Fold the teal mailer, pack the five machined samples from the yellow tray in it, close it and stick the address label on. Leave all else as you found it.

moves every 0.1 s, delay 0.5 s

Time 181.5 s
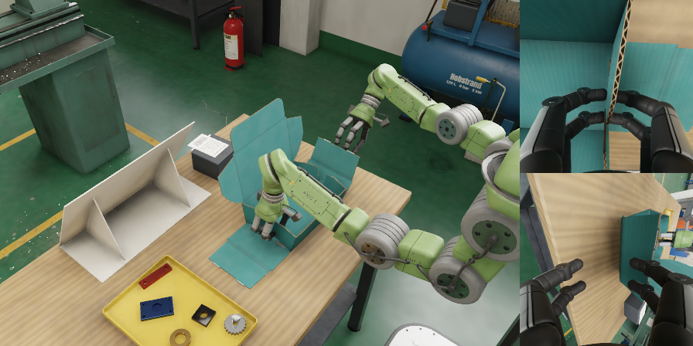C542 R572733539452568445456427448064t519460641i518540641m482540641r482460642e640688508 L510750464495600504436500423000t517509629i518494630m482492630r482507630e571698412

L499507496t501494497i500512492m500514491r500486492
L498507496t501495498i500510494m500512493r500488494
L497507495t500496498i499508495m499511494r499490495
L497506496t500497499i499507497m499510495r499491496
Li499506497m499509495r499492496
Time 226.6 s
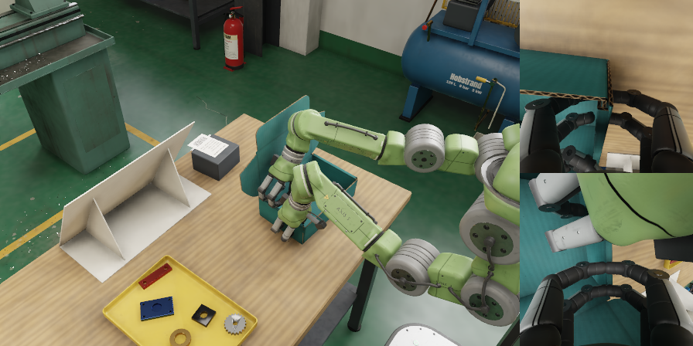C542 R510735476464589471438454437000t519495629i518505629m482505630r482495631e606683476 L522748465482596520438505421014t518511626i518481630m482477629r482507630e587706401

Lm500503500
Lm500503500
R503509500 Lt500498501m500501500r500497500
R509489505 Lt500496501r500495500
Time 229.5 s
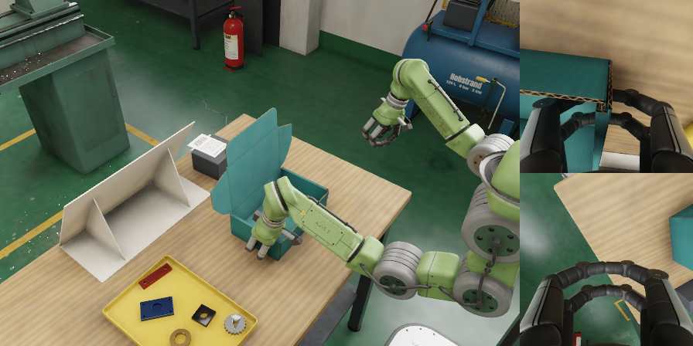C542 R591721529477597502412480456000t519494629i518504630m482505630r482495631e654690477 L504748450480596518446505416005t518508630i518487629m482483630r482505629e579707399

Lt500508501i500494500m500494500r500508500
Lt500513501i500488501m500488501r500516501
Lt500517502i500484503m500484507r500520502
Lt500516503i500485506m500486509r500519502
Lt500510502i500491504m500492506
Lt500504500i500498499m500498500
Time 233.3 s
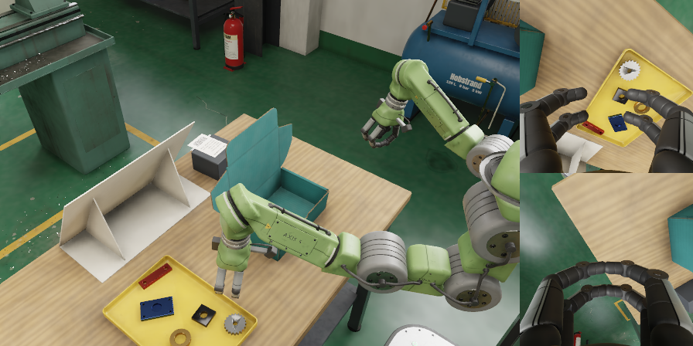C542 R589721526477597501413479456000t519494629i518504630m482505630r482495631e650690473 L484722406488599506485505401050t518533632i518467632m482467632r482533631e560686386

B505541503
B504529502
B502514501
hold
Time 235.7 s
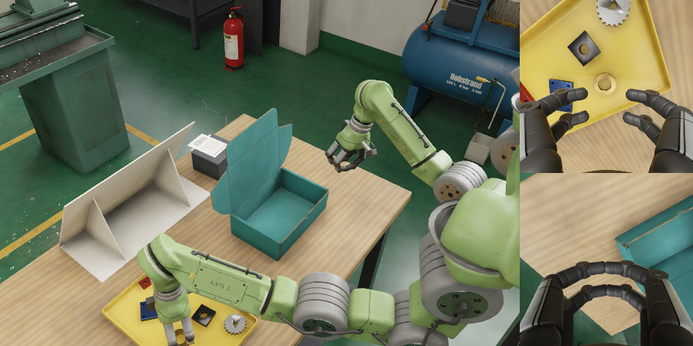C542 R561721500477597501413480455000t519494629i518504630m482505630r482495631e624690449 L454737383497600500540501408048t518532631i518468631m482468631r482532631e531686364

L501499500500500500500
hold
L501503500
L502511500
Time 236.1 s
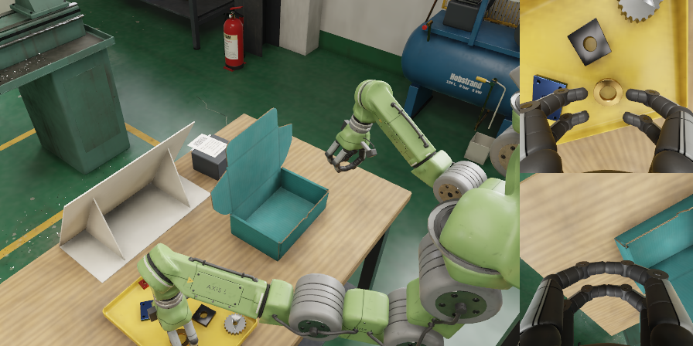C542 R561721500477597501413480455000t519494629i518504630m482505630r482495631e624690449 L453746384498600498552499414048t518532631i518468631m482468631r482532631e530689365

L503517500
L503519500
L502515500
L502507500
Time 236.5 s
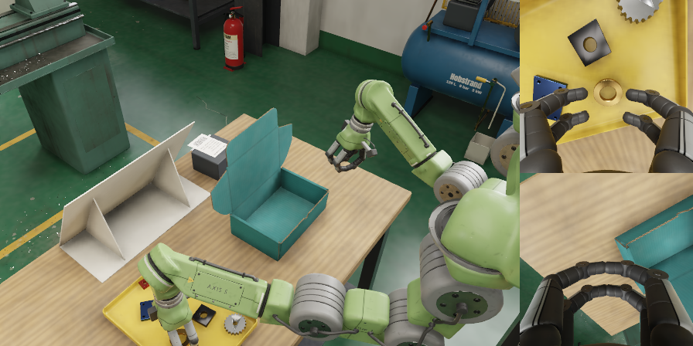C542 R561721500477597501413480455000t519494629i518504630m482505630r482495631e624690449 L453746384498600498552499414048t518532631i518468631m482468631r482532631e530689365

hold
hold
hold
Li500499500
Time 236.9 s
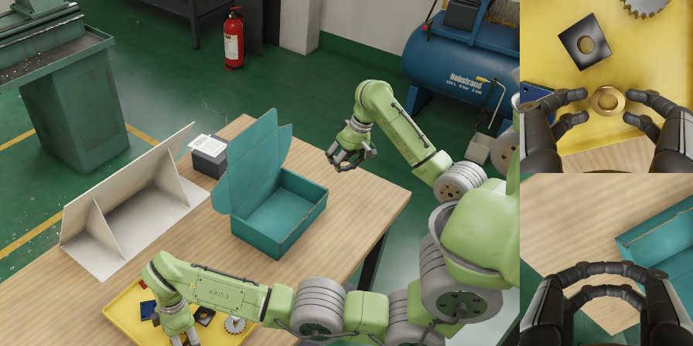C542 R561721500477597501413480455000t519494629i518504630m482505630r482495631e624690449 L454754384499600498552499414048t518532631i518468631m482468631r482532631e531692365

hold
L501500499m500499500
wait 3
Lt500496500i500505500m500505500r500495500
hold
Li500505500m500505500r500495500
Lt500494500i500505500m500505500r500495500
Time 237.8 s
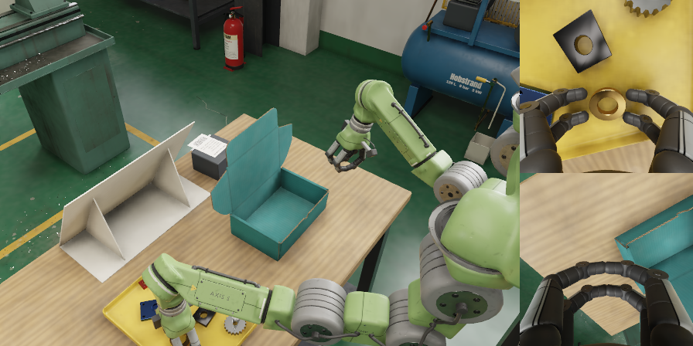C542 R561721500477597501413480455000t519494629i518504630m482505630r482495631e624690449 L454754384498600498552499414048t518532631i518468631m482468631r482532631e531693365

Li500505500m500505500r500495500
Li500505500m500505500r500495500
Lt500502500i500501500m500501500r500499500
L501500499t500498497i500506497m500507497r500494497
Lt500494496i500511494m500512494r500489494
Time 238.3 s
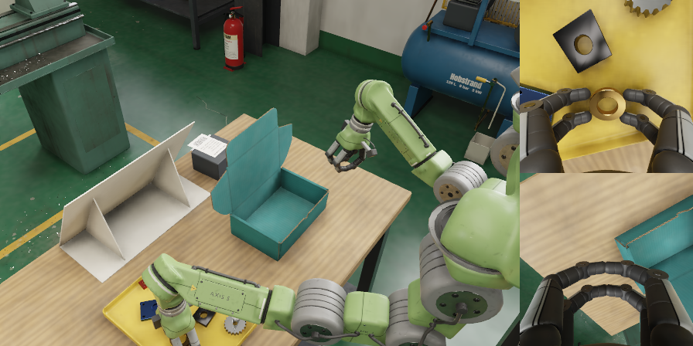C542 R561721500477597501413480455000t519494629i518504630m482505630r482495631e624690449 L454754384498600498552499414038t518527631i518473630m482473631r482526631e531693365

Lt500491496i500514493m500515493r500485493
Li500514494
hold
hold
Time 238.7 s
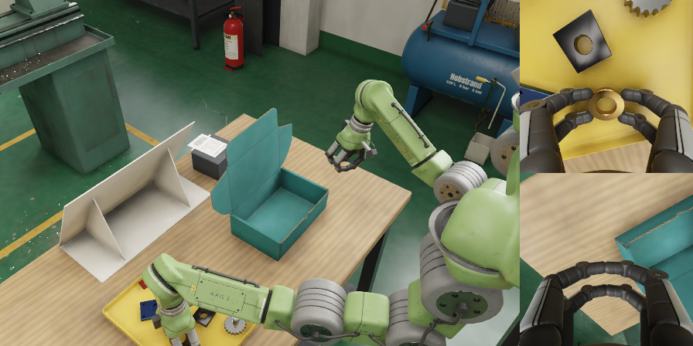C542 R561721500477597501413480455000t519494629i518504630m482505630r482495631e624690449 L454754384498600498552499414035t518526631i518475630m482475631r482524631e531693365

L500495500
L500490499
L500482500
L502476501
L508465510501499500500
L515457520501497500500
L521458530501495501500e512485511
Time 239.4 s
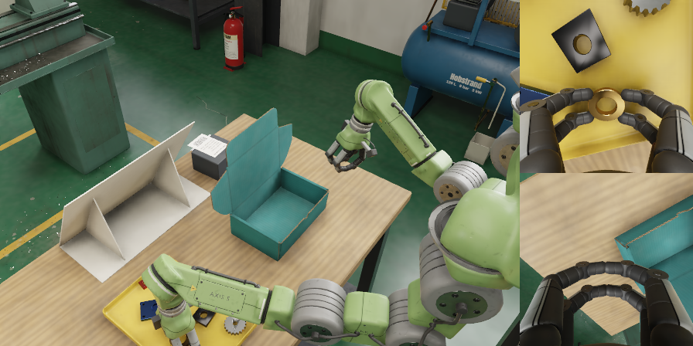C542 R561721500477597501413480455000t519494629i518504630m482505630r482495631e624690449 L454753384498600498552499414034t518526630i518476630m482475630r482524630e531692365

L526465538501494501500
L529475544501493501500
L530481547501493501500
L531485548501492500500e514494516
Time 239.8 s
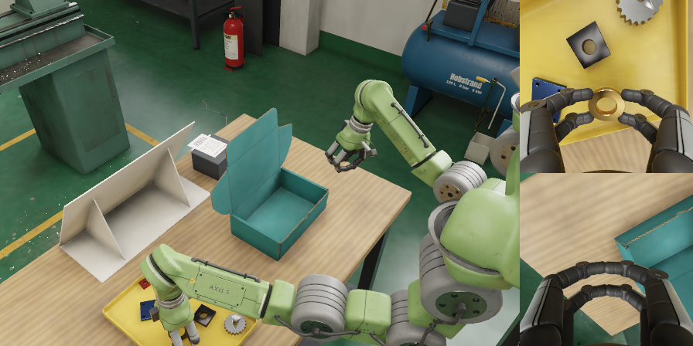C542 R561721500477597501413480455000t519494629i518504630m482505630r482495631e624690449 L456742386498600499553500415034t518526630i518476630m482475630r482524630e533686366

L533486549502492500500e512497517
L534488548502492500500e511500517
L534490547502492500500e510498517
L533494548501492500500e509496519
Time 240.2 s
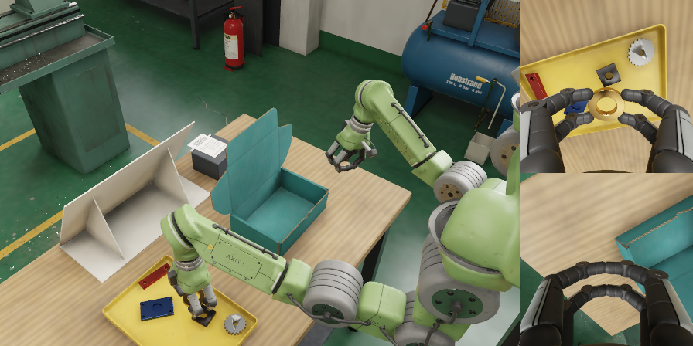C542 R561721500477597501413480455000t519494629i518504630m482505630r482495631e624690449 L465729402495600500560502420034t518526630i518476630m482475630r482524630e540682371

L533497550501493499500e507495521
L532499551501493499500
L531500552500493499500
L530500552500494498500
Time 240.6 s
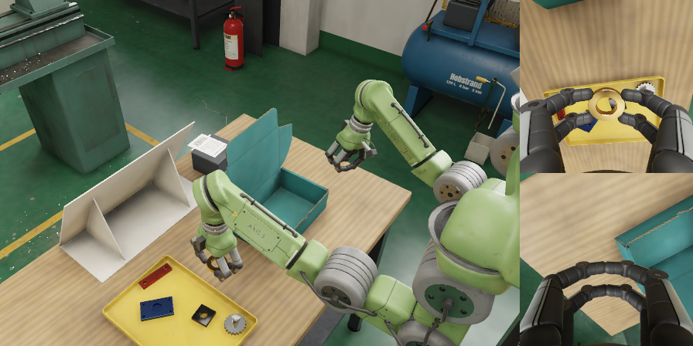C542 R561721500477597501413480455000t519494629i518504630m482505630r482495631e624691449 L478724421494600501568505427034t518526630i518476630m482475630r482524630e545682378

L528503549499495498500
L520518538499497498500
L512533524499499498500
L505528510500500498500
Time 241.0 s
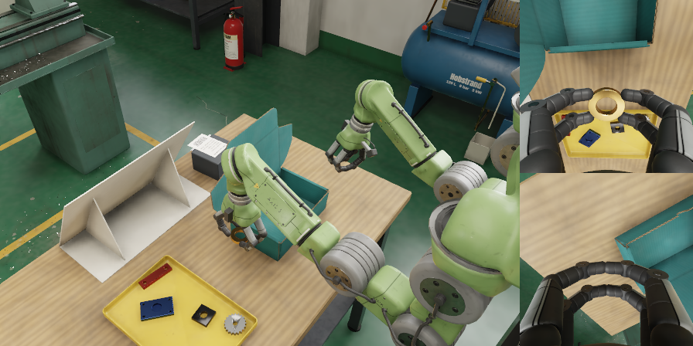C542 R561721500477597501413480455000t519494629i518504630m482505630r482495631e624690449 L491723442495600500576504435034t518526630i518476630m482475630r482524630e548679388

L501511502
hold
hold
hold
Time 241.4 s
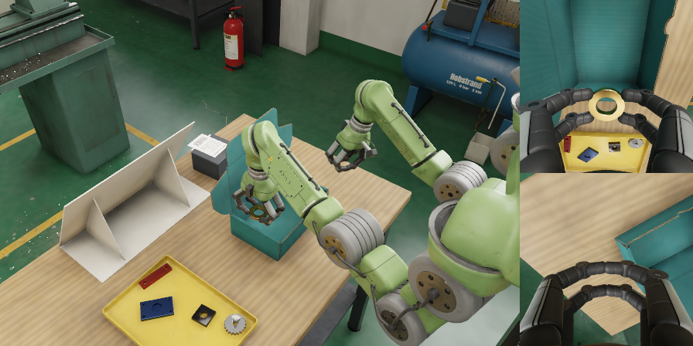C542 R561721500477597501413480455000t519494629i518504630m482505630r482495631e624690449 L501729460498600497580500440034t518526630i518476630m482475630r482524630e548677398

hold
hold
L499499499
hold
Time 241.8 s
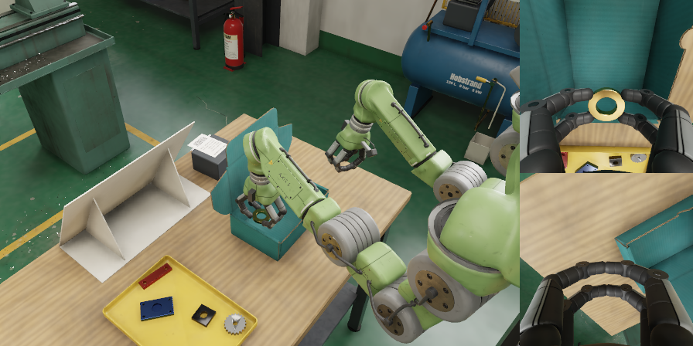C542 R561721500477597501413480455000t519494629i518504630m482505630r482495631e624690449 L501734462499600497580499440034t518526630i518476630m482475630r482524630e548679399

L500499498
hold
hold
L501511499
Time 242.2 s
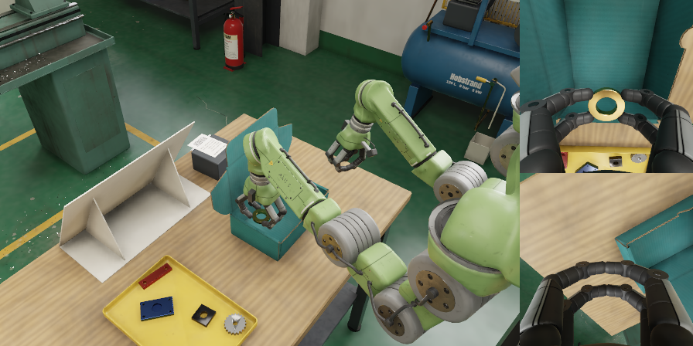C542 R561721500477597501413480455000t519494629i518504630m482505630r482495631e624690449 L501734462499600498580499440034t518526630i518476630m482475630r482524630e547679399

L501523499
L501531497
Re499499501 L501530497e501520498
L502530497
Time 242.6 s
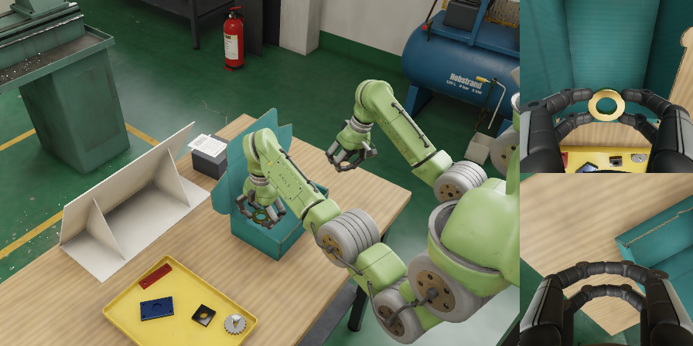C542 R561721500477597501413480455000t519494629i518504630m482505630r482495631e624690449 L501734462499600498580499440034t518526630i518476630m482475630r482524630e547679399

L502527498
L502518499
L501509499
Lm500514494r500484492
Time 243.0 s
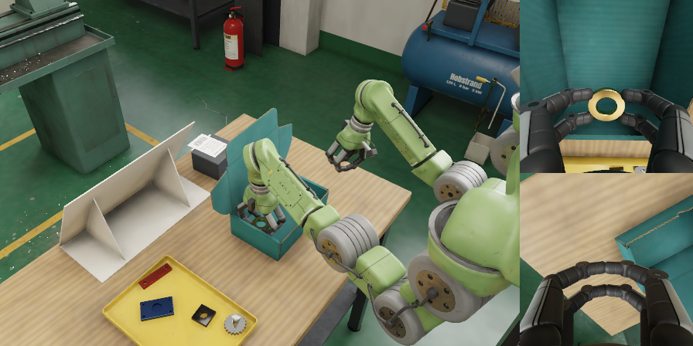C542 R561721500477597501413480455000t519494629i518504630m482505630r482495631e624690449 L501745461499600497580499440034t518526630i518476630m482475630r482524630e548685398

hold
L500499499
hold
Lt500494498i500511496m500511496r500488495
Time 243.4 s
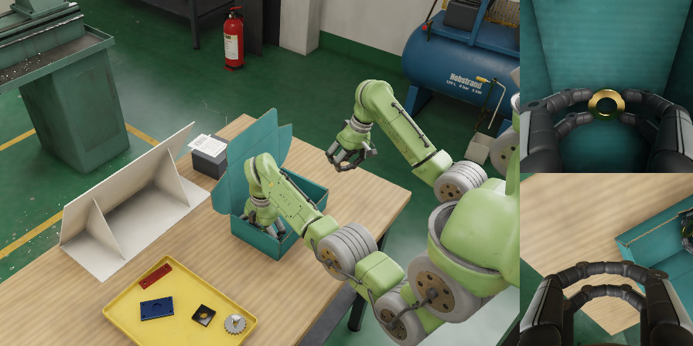C542 R561721500477597501413480455000t519494629i518504630m482505630r482495631e624690449 L502753461499600497580499440034t518526630i518476630m482476630r482524630e548689398

L501500499t500498499i500504499m500504499r500496498
L501499499t500501500i500499500m500499500r500501500
L501492499t500502500
L501482499t500502500i500498500m500498500r500502500
L500465498t500503500i500497500m500497500r500503500
L498451495t500503500i500496500m500496500r500504500
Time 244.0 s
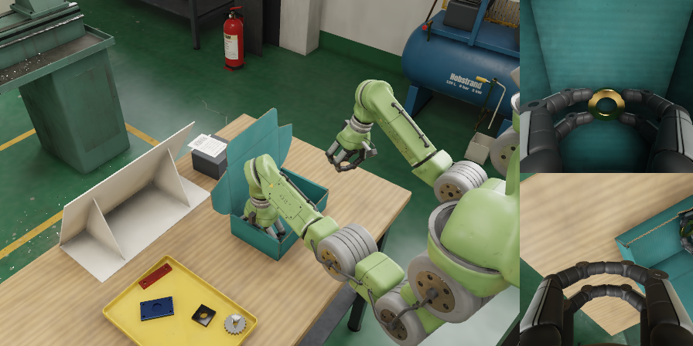C542 R561721500477597501413480455000t519494629i518504630m482505630r482495631e624690449 L501754461499600498580499440034t518526631i518475630m482475630r482524630e548690398

L496442488501501502500
L494445478502504503500r500502500
L484460463501513502500i500499500
L474477452500523502500
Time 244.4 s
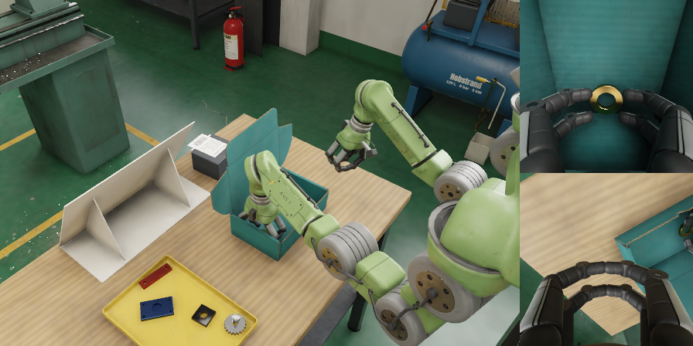C542 R561721500477597501413480455000t519494629i518504630m482505630r482495631e624690449 L502747461499600498580500440038t518528631i518474630m482473630r482526631e548687397

Re499499501 L468491448499529501500e491510477
L467497449498532501500
L469499451498533501500
L472499453498533501500
